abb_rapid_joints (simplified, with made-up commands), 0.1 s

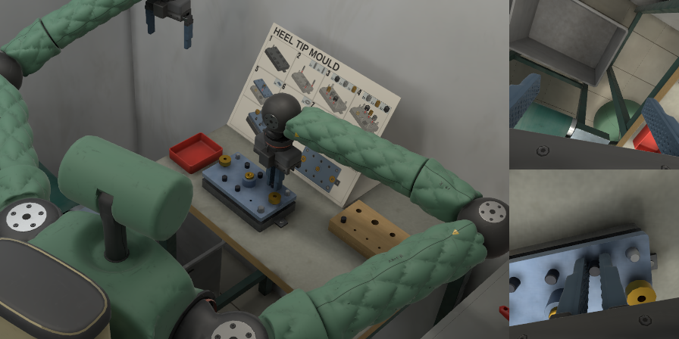R joints 103 33 -90 121 -78 91 -79, 597 -10 60, 0 0 -100, -24 -97 0, 13. L joints 93 57 -67 90 92 -115 35, 797 453 189, 0 0 -100, 0 -100 0, 110. Torso joints 456. Camera -594 -631 1283, 65 37 -66, 54 -84 6
T_ROB_R: MoveAbsJ [102.6,33.4,-89.5,121.0,-77.8,90.8,-78.5], v10, fine, tool0;
T_ROB_R: g_MoveTo 13.2;
T_ROB_L: MoveAbsJ [93.2,56.6,-66.9,90.3,91.8,-115.5,34.5], v10, fine, tool0;
T_ROB_L: g_MoveTo 110.0;
Set_torso [455.6];

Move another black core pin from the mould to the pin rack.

T_ROB_R: g_MoveTo 0.0;
